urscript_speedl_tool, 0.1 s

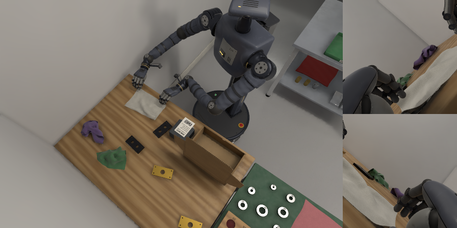R -288 1354 887, -28 69 -67, -19 -72 -67, 24, tips 15 27 124, 21 67 125, 4 66 125, -12 67 121, -27 69 109. L -122 1354 768, -51 69 -52, 65 70 30, 25, tips 15 -27 124, 21 -66 125, 4 -67 125, -12 -67 121, -28 -69 109. Base. Camera 1386, -4 89 44, 100 5 0

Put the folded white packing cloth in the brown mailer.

speedl(in_tool([0.015, -0.002, -0.034, 0.00, 0.00, 0.00]), a=5) # right
rq_move(191) # right
set_thumb([0.000, 0.000, 0.000]) # right
set_index([0.000, 0.000, 0.000]) # right
set_middle([0.000, 0.000, 0.000]) # right
set_ring([0.000, 0.000, 0.000]) # right
set_little([0.000, 0.000, 0.000]) # right
speedl(in_tool([0.009, 0.012, -0.030, 0.00, 0.00, 0.00]), a=5) # left
rq_move(189) # left
set_thumb([0.000, 0.000, 0.000]) # left
set_index([0.000, 0.000, 0.000]) # left
set_middle([0.000, 0.000, 0.000]) # left
set_ring([0.000, 0.000, 0.000]) # left
set_little([0.000, 0.000, 0.000]) # left
set_base([0.000, 0.000, 0.00])
